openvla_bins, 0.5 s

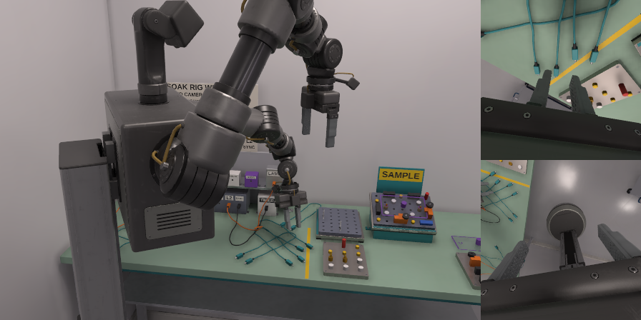R 197 -61 1151, 0 94 33, 35 31 -88, 110. L 195 239 1656, 11 99 5, 94 -12 33, 30. Base. Camera 883, 0 -94 -33

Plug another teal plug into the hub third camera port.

128 128 128 128 128 128 255 135 156 107 112 114 117 69 128 128 128
